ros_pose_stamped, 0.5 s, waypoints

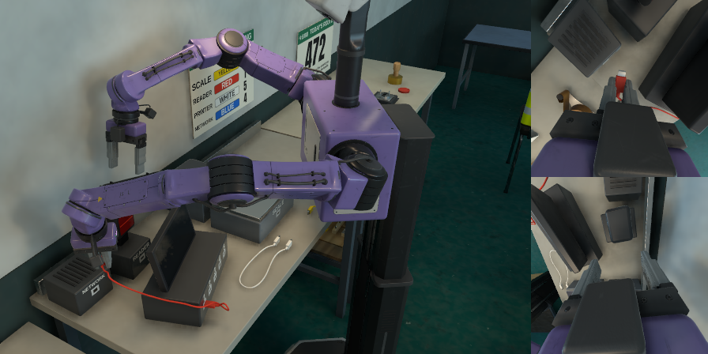R 616 -60 296, 9 19 -98, 88 -47 -1, 74. L 658 170 165, 2 -29 -96, -100 -6 0, 16. Base. Camera 362 1162 992, -8 -85 -52, -100 9 1
right_pose: {position: {x: 0.6159, y: -0.0604, z: 0.2962}, orientation: {x: -0.852, y: -0.513, z: -0.089, w: 0.057}}
right_gripper: {position: 0.0739}
left_pose: {position: {x: 0.6581, y: 0.1704, z: 0.1648}, orientation: {x: 0.719, y: -0.679, z: 0.109, w: 0.101}}
left_gripper: {position: 0.0160}
base: {forward: 0.0000, left: 0.0000, turn_left: 0.000}

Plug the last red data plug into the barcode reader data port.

right_pose: {position: {x: 0.6463, y: -0.0212, z: 0.2361}, orientation: {x: -0.852, y: -0.513, z: -0.089, w: 0.057}}
right_gripper: {position: 0.0900}
left_pose: {position: {x: 0.6307, y: 0.0919, z: 0.1731}, orientation: {x: 0.722, y: -0.676, z: 0.109, w: 0.100}}
left_gripper: {position: 0.0000}
